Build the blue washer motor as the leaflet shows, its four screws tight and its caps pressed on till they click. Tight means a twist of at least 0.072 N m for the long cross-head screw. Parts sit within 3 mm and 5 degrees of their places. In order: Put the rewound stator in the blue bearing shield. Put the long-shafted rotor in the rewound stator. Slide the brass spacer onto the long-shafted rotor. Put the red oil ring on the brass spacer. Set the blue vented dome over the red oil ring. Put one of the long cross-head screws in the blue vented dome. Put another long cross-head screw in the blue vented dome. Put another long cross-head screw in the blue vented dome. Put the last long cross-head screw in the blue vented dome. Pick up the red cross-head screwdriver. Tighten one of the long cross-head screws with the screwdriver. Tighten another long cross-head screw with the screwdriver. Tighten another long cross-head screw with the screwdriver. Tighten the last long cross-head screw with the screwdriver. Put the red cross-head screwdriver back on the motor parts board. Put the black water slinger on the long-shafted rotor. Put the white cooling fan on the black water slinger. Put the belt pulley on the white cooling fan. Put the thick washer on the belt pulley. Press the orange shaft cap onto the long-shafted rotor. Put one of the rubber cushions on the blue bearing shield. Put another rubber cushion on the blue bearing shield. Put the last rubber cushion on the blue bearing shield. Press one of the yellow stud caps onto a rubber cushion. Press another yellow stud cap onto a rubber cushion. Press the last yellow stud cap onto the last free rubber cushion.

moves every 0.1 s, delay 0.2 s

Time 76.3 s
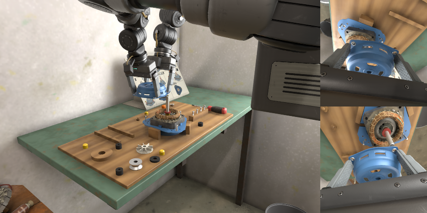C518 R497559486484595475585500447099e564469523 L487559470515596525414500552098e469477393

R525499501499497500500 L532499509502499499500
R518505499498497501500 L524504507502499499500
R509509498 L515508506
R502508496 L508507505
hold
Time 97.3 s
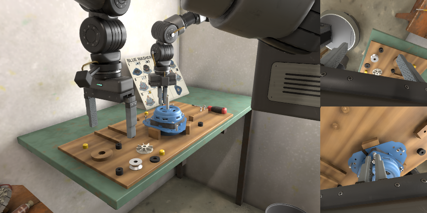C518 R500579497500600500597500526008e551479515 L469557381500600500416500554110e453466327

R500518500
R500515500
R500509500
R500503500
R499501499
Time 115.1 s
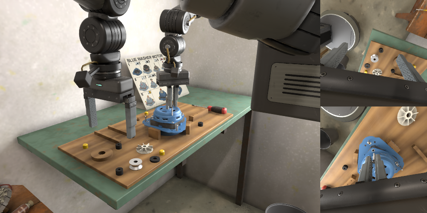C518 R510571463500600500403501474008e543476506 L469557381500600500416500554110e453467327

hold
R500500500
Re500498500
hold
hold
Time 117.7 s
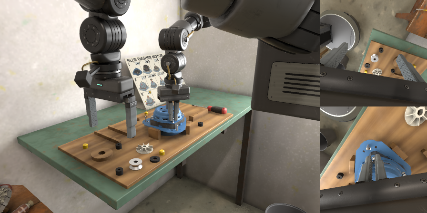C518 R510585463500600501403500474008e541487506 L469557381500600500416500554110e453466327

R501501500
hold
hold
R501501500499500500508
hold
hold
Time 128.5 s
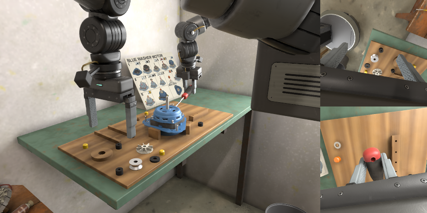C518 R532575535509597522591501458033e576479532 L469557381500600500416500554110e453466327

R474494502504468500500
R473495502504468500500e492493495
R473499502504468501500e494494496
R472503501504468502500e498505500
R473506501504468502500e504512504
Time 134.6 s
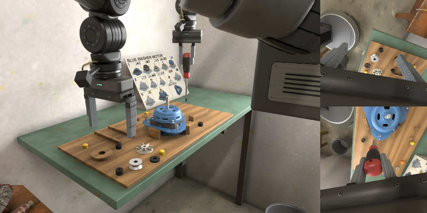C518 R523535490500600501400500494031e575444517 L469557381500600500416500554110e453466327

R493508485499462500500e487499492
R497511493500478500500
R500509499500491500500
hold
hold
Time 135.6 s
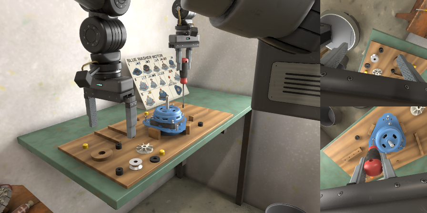C518 R521540484500600500414500449031e569444514 L469557381500600500416500554110e453466327

R500512501
R500506500
hold
hold
hold
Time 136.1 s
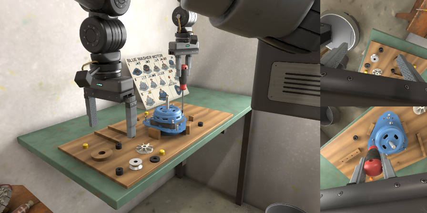C518 R521545485499600501415500448031e567448515 L469557381500600500416500554110e453466327

R500502500500524500500
R499502499500548500500
R499502499500560500500e498506502
R500502500500562500500
R500502500499562501500
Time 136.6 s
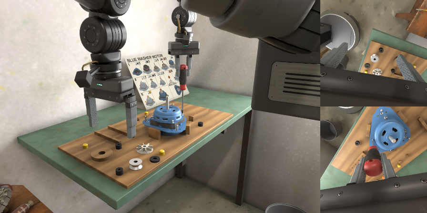C518 R520545485501600501400501508031e566449515 L469557381500600500416500554110e453466327

R500502500499561501500
R500502500499561501500e500506503
R499502500500562501500
R499502499500562501500
R499502500500561501500
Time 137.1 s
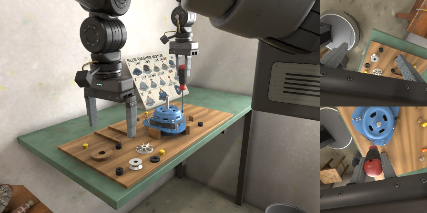C518 R521545485501600500450500587031e566452517 L469557381500600500416500554110e453466327

R499502500500561501500e502507505
R499502501499562501500
R499502500500562501500
R499502500500562501500e501506504
R499502500500562501500
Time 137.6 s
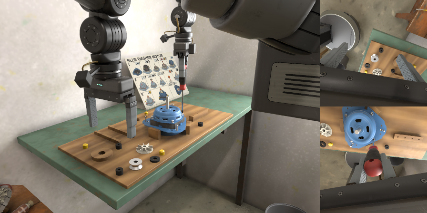C518 R521545484501600499561500580031e567456519 L469557381500600500416500554110e453467327

R499502501500562501500e502495499
R499502501500562501500
R499502500500562501500e501499500
R499502500501561501500
R499502501500561500500
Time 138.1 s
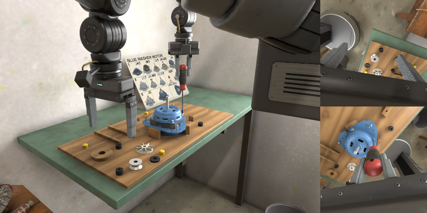C518 R521545484500600499600500495031e567455519 L469557381500600500416500554110e453466327

R499502501500561500500e500501501
R500502501500561501500e500495497
R500502500501561501500
R500502500500562500500e499502500
R499502501500562500500
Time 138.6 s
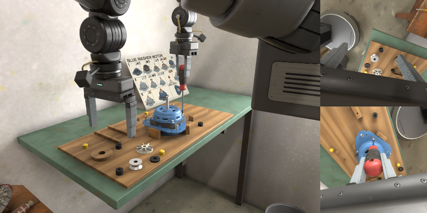C518 R520545484499600500534501406031e567455519 L469557381500600500416500554110e453466327

R500502501500557500500
R500502501500538500500
hold
hold
R500502500
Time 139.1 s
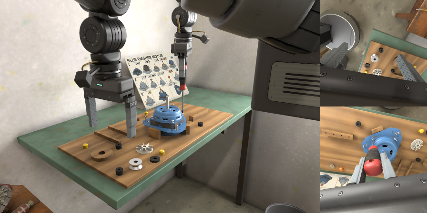C518 R520545485500600500470500405031e567457520 L469557381500600500416500554110e453466327

hold
R500501500
R500498500
R501496500500487500500e502494498
R500497500500463500500e502492498
R500499500500445500500
R500500500500438500500
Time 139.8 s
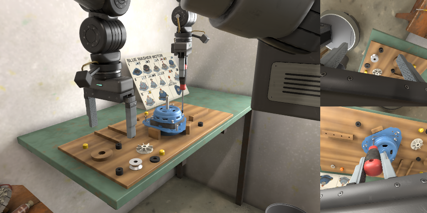C518 R520545485500600500482500402031e567455519 L469557381500600500416500554110e453466327

R500500499500437500500e501494497
R500500500500436500500
R501499500500436500500
R500499500500436500500e501493497
R500500500500436500500
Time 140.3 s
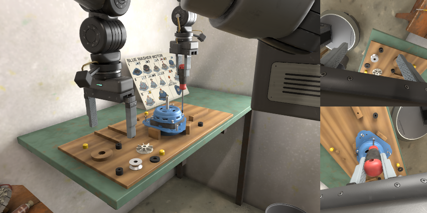C518 R520545485500600499579500438031e567453518 L469557381500600500416500554110e453466327

R500500500500436500500
R500499500500437501500e501493497
R501499500500436501500
R501499500500436500500
R501500500501437500500e499493495
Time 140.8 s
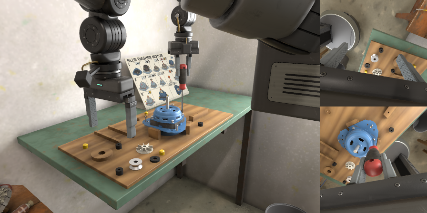C518 R520545485500600499590500544031e568450516 L469557381500600500416500554110e453466327

R500500500500436500500
R499500500500435500500
R500500500500436500500e499493495
R500499500500437500500
R500499500500437500500
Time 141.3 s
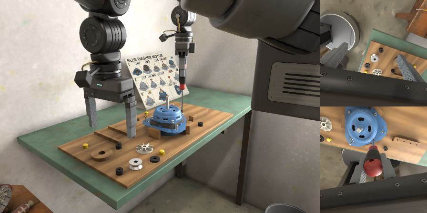C518 R520545485501600500499500600031e567447514 L469557381500600500416500554110e453466327

R500500500500436500500e500493495
R500500500500436500500
R501500500500436500500e501500500
R500501500500449500500
R500504500499474500500e499507504
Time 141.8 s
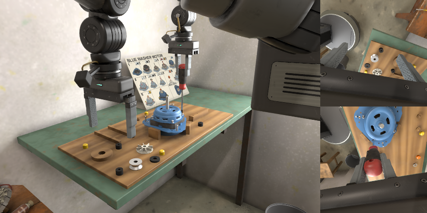C518 R520545485500600501410500543031e567444512 L469557381500600500416500554110e453466327

R500504500500506500500e498507504
R500503500500536500500e499508505
R500502500499556501500
R500502500499564501500
R500502500500564501500e500507504
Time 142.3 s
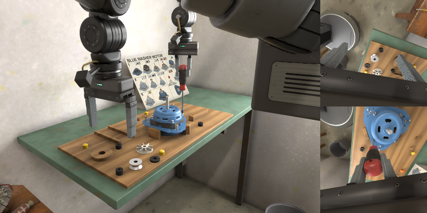C518 R521545485501600501414500551031e566447514 L469557381500600500416500554110e453466327

R499502500500565501500
R499502500500565501500
R499502500500565501500e501508505
R499502500500565501500
R499502501500566501500
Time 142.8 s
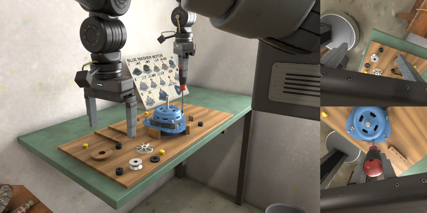C518 R521545484501600500496500600031e566450516 L469557381500600500416500554110e453466327

R499502501500566501500e501507505
R499502501500565501500
R499502500500565501500e501501501
R499502500500564501500
R500502501500565501500e501503502
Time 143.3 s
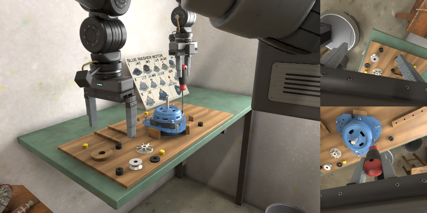C518 R521546484501600499588500547031e567453518 L469557381500600500416500554110e453466327

R499502501500565501500
R499502501500565500500
R499502501500565500500e499506502
R500502501500565500500
R500502500501565500500
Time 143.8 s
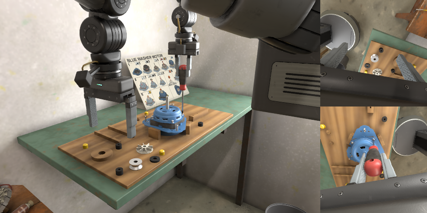C518 R520546484500600499581500441031e567455519 L469557381500600500416500554110e453466327

R500502500500565500500e499506502
R500502501500566500500e499502500
R501502501500552500500
R501502500500528500500e500499500
hold
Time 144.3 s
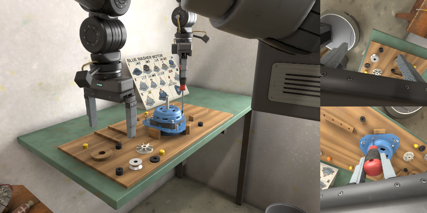C518 R520546485500600500477500403031e567456519 L469557381500600500416500554110e453466327

hold
hold
R500499500
R500497500500496500500
R500497500500476500500
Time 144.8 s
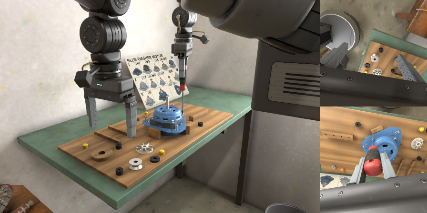C518 R520545485499600500470500405031e567456519 L469557381500600500416500554110e453466327

R501498500500453500500
R501499500500439500500e501494497
R500500500500436500500
R500500499500436500500
R500500500500437500500e500494497
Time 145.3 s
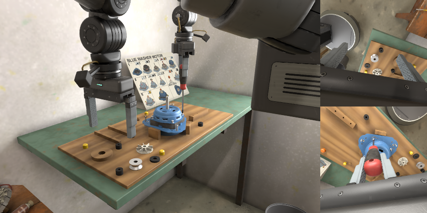C518 R520545485499600500554500416031e567454519 L469557381500600500416500554110e453466327

R500499500500436500500
R500499500500436500500
R500500499500436500500e500493496
R500500500500436500500
R501499500500436500500
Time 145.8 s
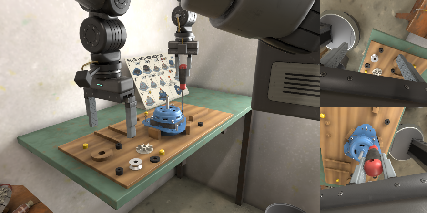C518 R520545484500600499600500500031e567451517 L469557381500600500416500554110e453466327

R500499500500436500500e500493496
R500500500500436500500
R500500500500436501500
R500499500500437501500e501492496
R500499500500436500500
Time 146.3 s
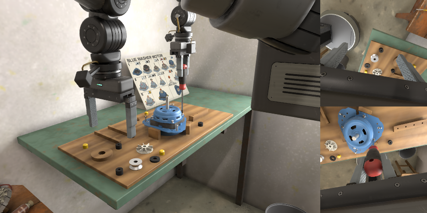C518 R520545485501600500533500594031e567448515 L469557381500600500416500554110e453466327

R500500500500436500500
R501500500500436500500e500493495
R500500500500435500500
R500499500500436500500
R500499500500437500500e500501500
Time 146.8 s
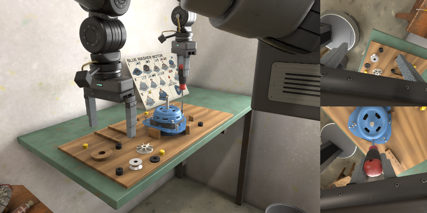C518 R520545485501600501437500578031e567444512 L469557381500600500416500554110e453466327

R500500500500440500500
R500503500500460500500
R500504500500488500500
R500504500499522500500
R500503500499548501500
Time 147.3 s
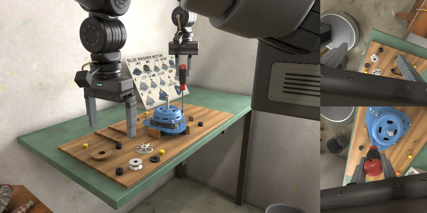C518 R521545485500600501401500512031e566445512 L469557381500600500416500554110e453466327

R500502500499561501500
R500502500499564501500
R499502500500565500500
R499502499500565500500e499507504
R499502500500565501500
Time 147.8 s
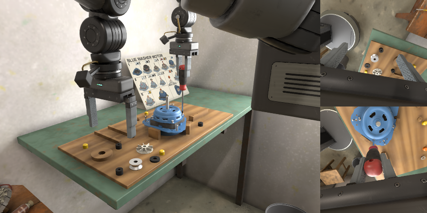C518 R521546485501600500464500593031e566449515 L469557381500600500416500554110e453466327

R500502500500564501500
R500502500500565501500e502507505
R499502501500565501500
R499502500500565501500
R499502500500565501500e500507504
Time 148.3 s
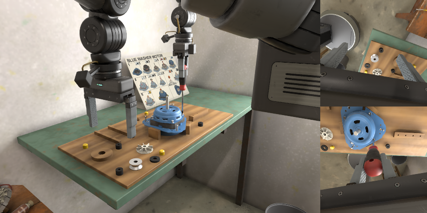C518 R521546484501600499559500581031e567452517 L469557381500600500416500554110e453467327

R499502500500565501500e501502502
R499502501500565501500e501501501
R500502501500565500500
R500502501500565500500e500505503
R500502501500565500500
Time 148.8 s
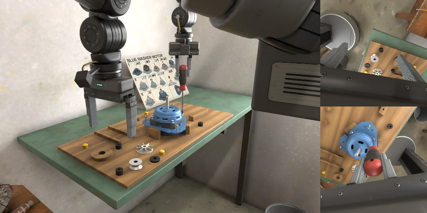C518 R520546484500600499598500482031e567453518 L469557381500600500416500554110e453466327

R500502501500564500500
R500502500500565500500e499506502
R500502500500565500500
R500502500500565500500
R500502500500561500500e499506502
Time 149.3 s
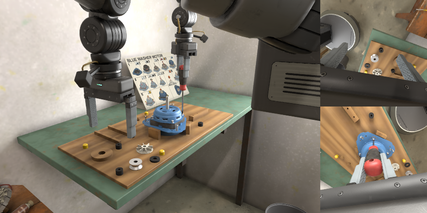C518 R520546485499600500526500404031e567456519 L469557381500600500416500554110e453466327

R500502500499541500500
hold
hold
hold
R500499500
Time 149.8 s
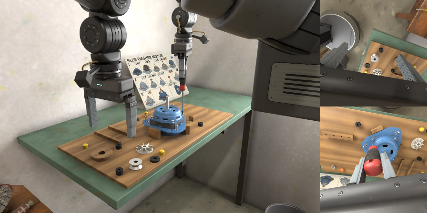C518 R520546485499600500469500405031e567457520 L469557381500600500416500554110e453466327

R500497500500497500500
R500497500500476500500
R501498500500452500500e501494498
R501499500500440500500
R500499500500437500500
R500500500500437500500e500495497
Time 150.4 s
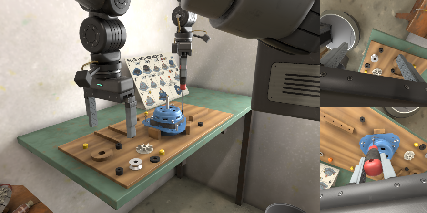C518 R520545485499600500534500406031e567455519 L469557381500600500416500554110e453466327

R500500500500436500500
R500500499500436500500
R501500499500436500500e500493496
R500499500500436500500
R500499500500436500500
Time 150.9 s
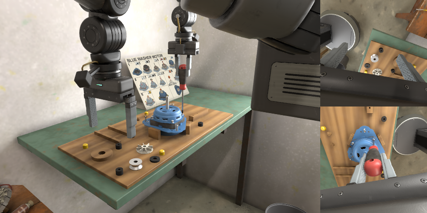C518 R520545484500600499598500478031e567453518 L469557381500600500416500554110e453466327

R500499500500437501500e500494497
R500500500500436501500
R501500501500436500500
R501500500500436500500e499493495
R500500500500436500500
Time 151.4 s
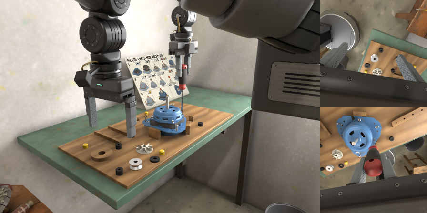C518 R520545485500600500562500578031e567450516 L469557381500600500416500554110e453466327

R500499500500436500500
R500499500500436500500e499493494
R500500500500436500500
R500500500500436500500
R500500500500436500500e500493495
